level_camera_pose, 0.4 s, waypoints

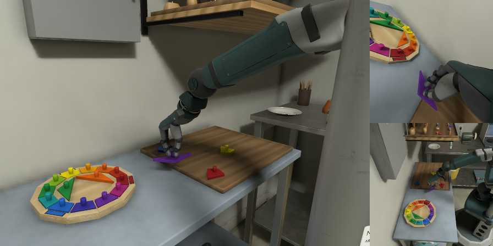R -33 284 668, 7 100 0, -74 5 67, 6, tips 15 35 125, 24 55 126, 6 56 126. Base. Camera 367, 0 28 96, 100 -1 0
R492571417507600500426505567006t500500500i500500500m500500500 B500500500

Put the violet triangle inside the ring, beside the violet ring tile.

R456572395509599508406506533000t500503499i500498499m501498499
